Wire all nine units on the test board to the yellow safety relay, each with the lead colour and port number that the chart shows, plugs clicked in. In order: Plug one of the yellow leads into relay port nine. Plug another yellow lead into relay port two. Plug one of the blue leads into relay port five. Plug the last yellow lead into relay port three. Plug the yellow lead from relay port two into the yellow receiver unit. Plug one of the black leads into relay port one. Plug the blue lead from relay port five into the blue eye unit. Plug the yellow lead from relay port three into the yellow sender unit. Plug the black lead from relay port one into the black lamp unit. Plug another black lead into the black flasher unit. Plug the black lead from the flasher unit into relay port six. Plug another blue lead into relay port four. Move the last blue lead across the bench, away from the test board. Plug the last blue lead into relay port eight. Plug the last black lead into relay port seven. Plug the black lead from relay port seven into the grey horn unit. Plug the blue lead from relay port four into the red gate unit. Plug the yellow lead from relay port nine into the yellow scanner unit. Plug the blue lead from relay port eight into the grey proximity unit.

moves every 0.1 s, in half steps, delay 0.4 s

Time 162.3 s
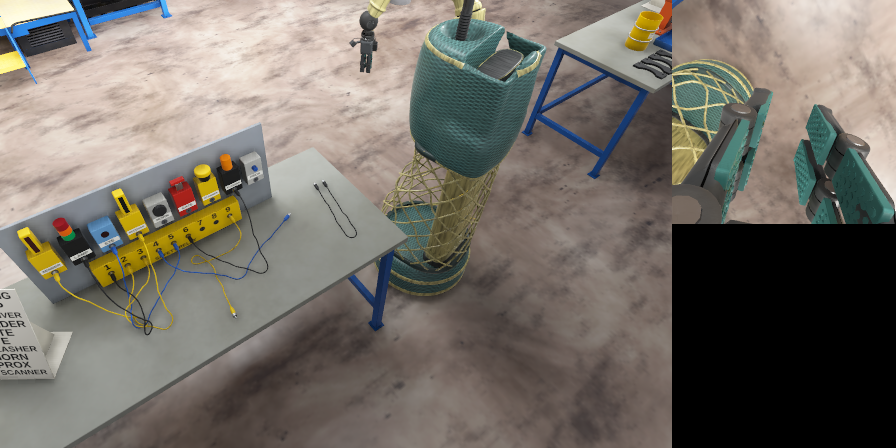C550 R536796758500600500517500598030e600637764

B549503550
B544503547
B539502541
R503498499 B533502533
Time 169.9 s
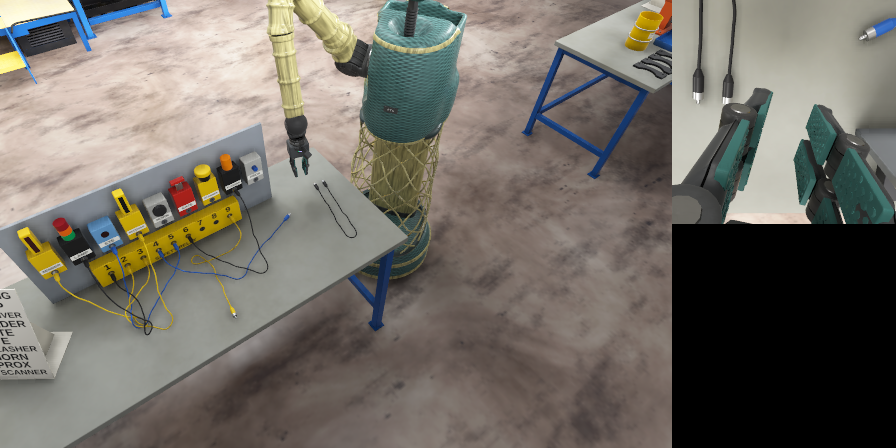C550 R464817595501600499406501466030e457645631

R398520562502470501500e412534609
R391516530501464503500e420538605
R390512503501460503500e443536575
R390506477502456504500e448542559
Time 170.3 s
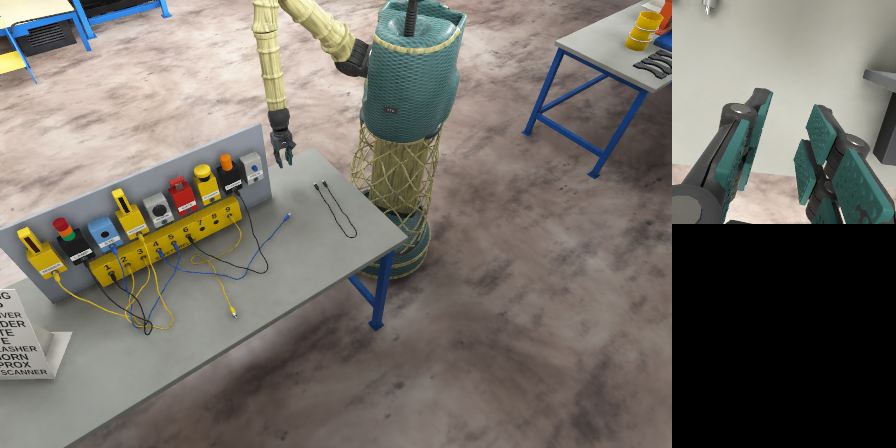C550 R446823615501600499412500453030e445648642

R391504461502454504500e440556571
R391502453501452503500e436570573
R391506451500450500500e440576561
R391508443499450502500e446578541
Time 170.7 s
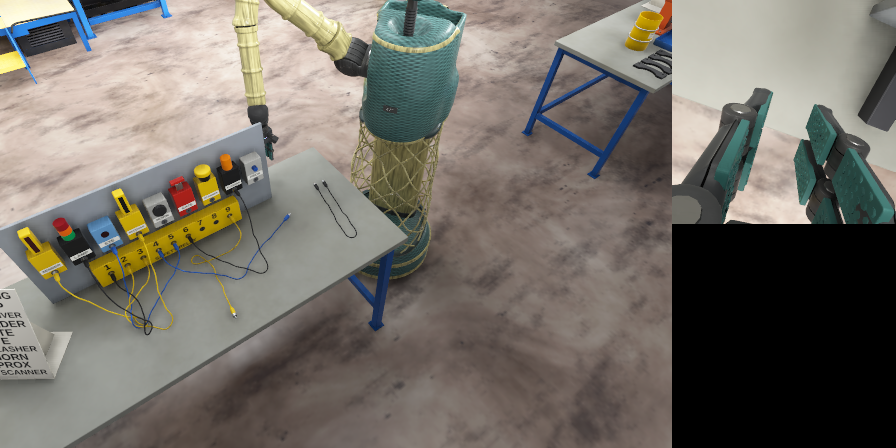C550 R423827624501600499427500432030e427656665

R395510437499452502500e450580524
R404508431499452502500e455580506
R411506428499452502500e462576489
R414508423498452503500e467572473
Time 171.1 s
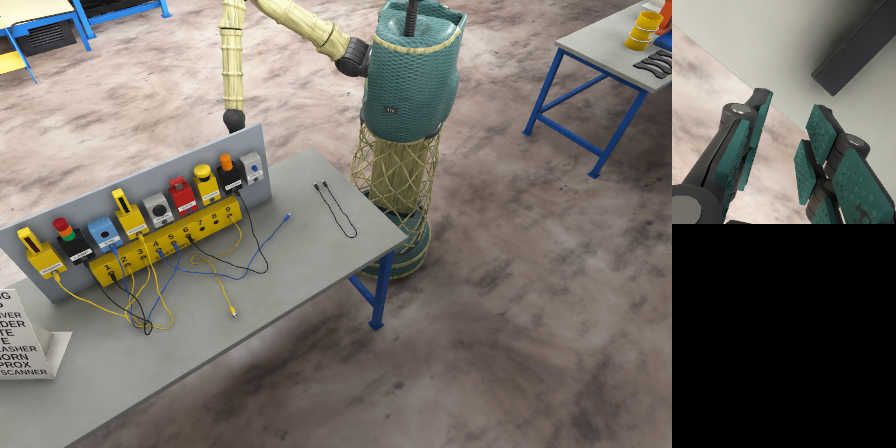C550 R400828615501600500455501411030e413671681

R415510421498452503500e472570462
R415510421499450502500
R414512423499450502500
R416514424498456503500
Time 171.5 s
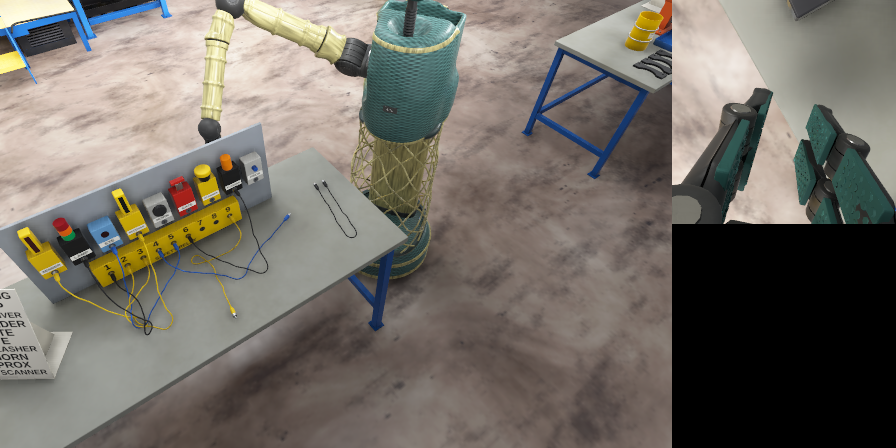C550 R381831603501600500485501401030e404689683

R419518424496460502500
R425520428497466501500
R434522436499476502500
R453518449498484503500e499554451
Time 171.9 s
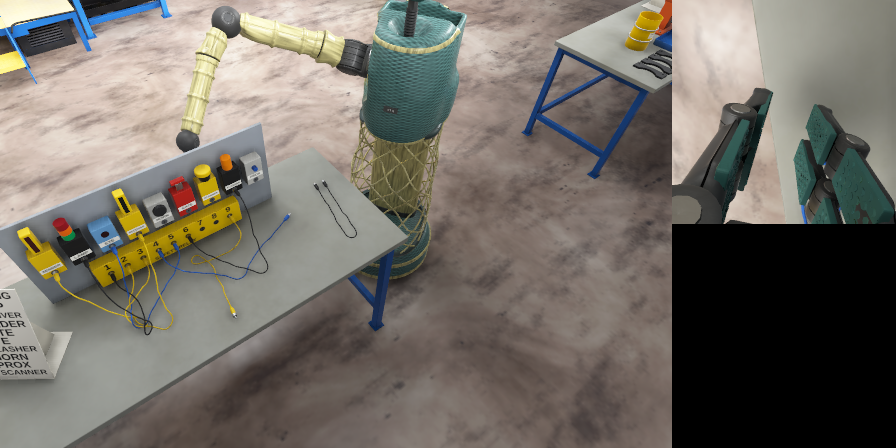C550 R360834585501600501526501403030e399703672

R469514464498490503500e499544473
R483506482
hold
hold
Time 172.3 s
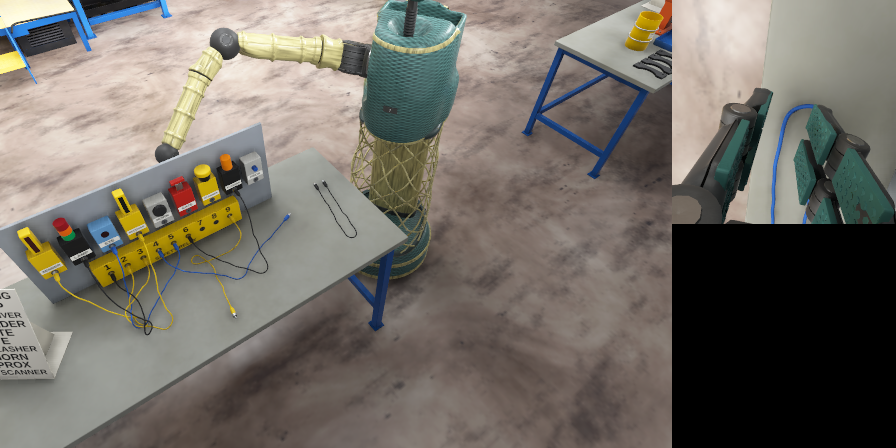C550 R345838573502600501548500412030e398716656

R504496498
hold
hold
R500500500
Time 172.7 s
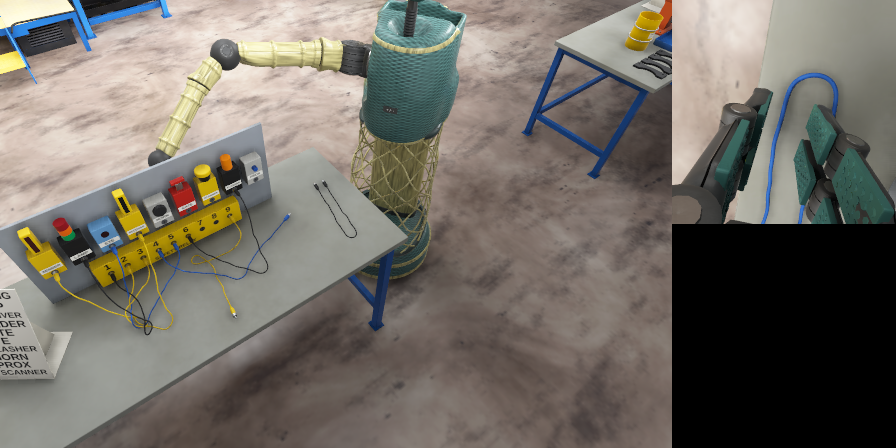C550 R339841567501600501553500415030e398722652

hold
R502498501
R502496501
hold
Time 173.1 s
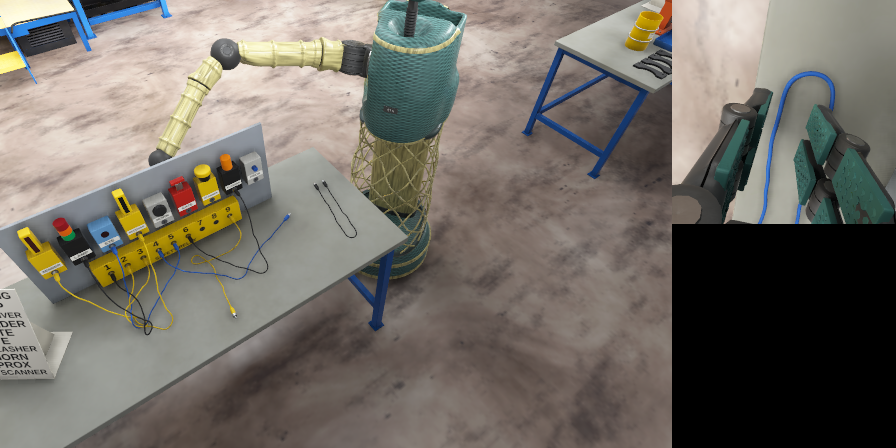C550 R339841566500600500553500415030e398722652

hold
R502514501500498500484
R502530501
R502542501
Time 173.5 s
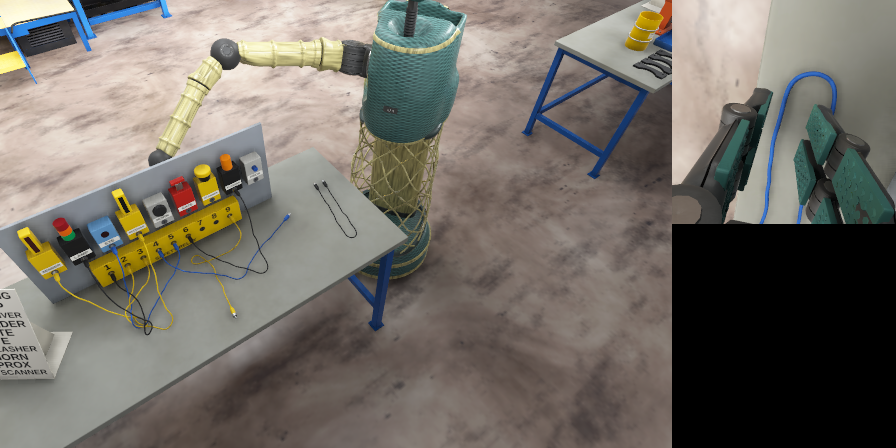C550 R339841566500600500553500415030e398722652

R502548501
R502540501
R502524501
R502508501
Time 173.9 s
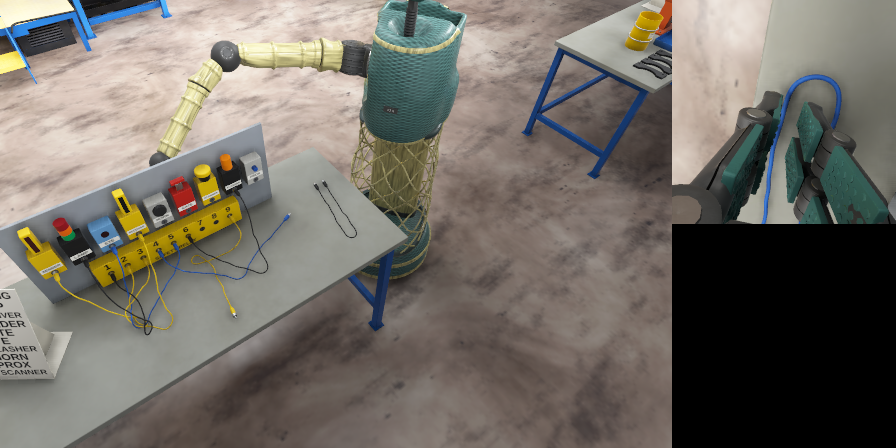C550 R339845567500600500553500416014e398724651

hold
hold
R502504501500500500493
R502504501500500500493
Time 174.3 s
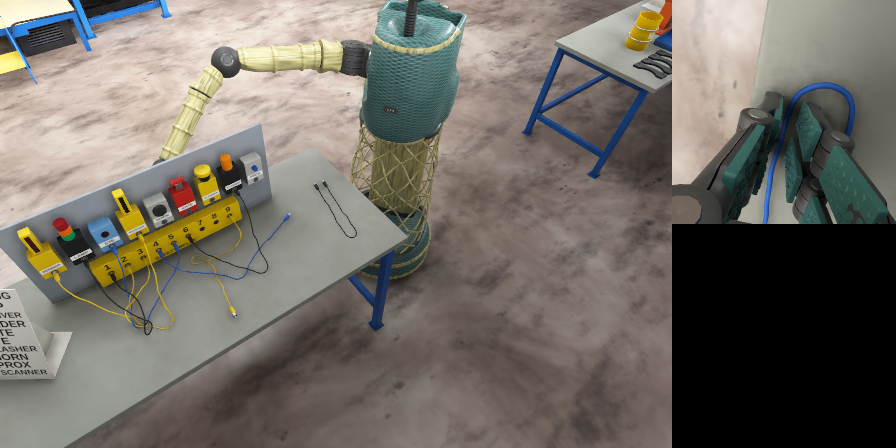C550 R339852567500600500553500415014e398728649

R503504499500500500487
hold
hold
hold
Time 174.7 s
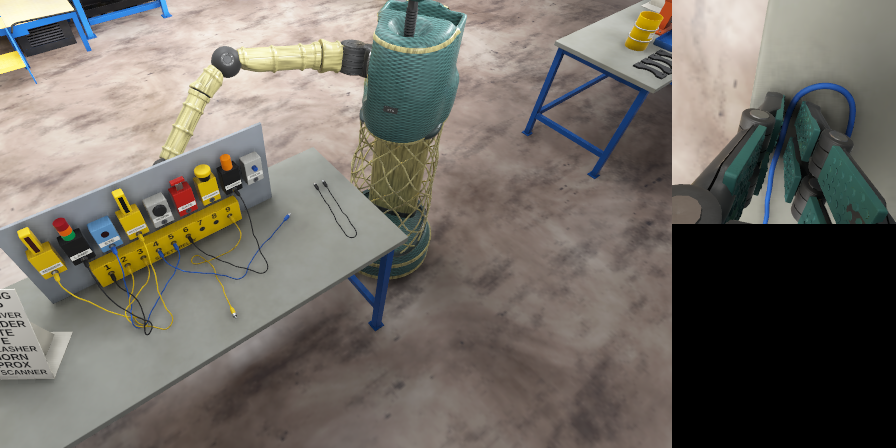C550 R339852567500600500553500415006e398728649

R503496499
R503486499
R502472501
R502462501
R503466499
R503484499
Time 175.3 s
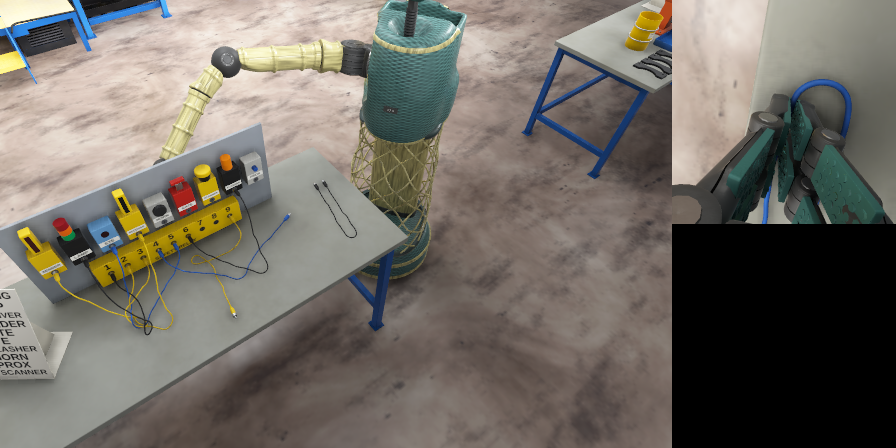C550 R339852567500600500553500415004e398728649

hold
hold
hold
hold
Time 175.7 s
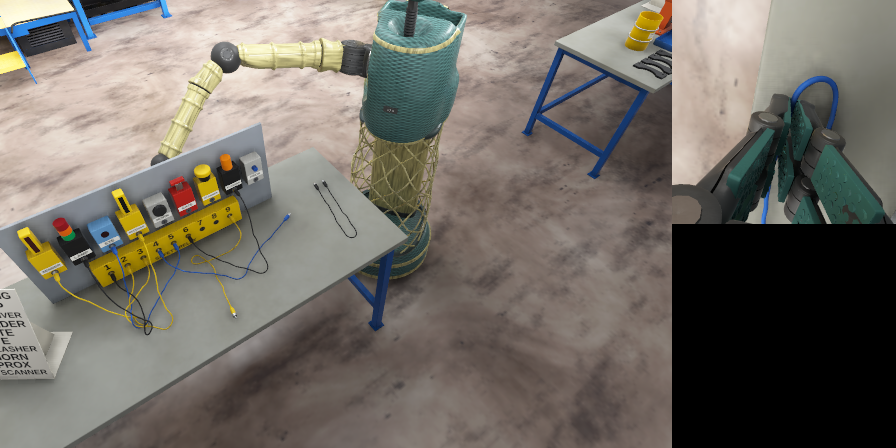C550 R339846567500600500553500415004e398725651

R503496499
hold
hold
hold
